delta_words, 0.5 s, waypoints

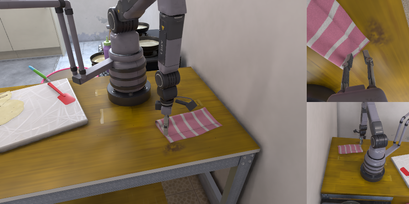R 40 509 570, 0 100 -1, -13 -1 -99, 27. Camera 549, -1 57 82, 100 1 0

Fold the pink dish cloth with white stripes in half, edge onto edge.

R down 21 near 1 cw 7
